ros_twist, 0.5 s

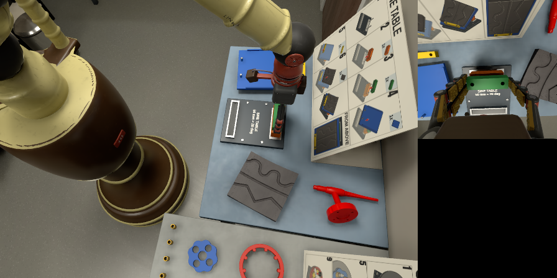R 685 200 83, 0 0 -100, 19 -98 0, 95. Camera 719 -203 793, -26 34 -91, 93 35 -13

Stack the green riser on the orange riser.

twist: {linear: {x: -0.002, y: 0.004, z: -0.018}, angular: {x: 0.00, y: 0.00, z: 0.00}}
gripper: {position: 0.085}
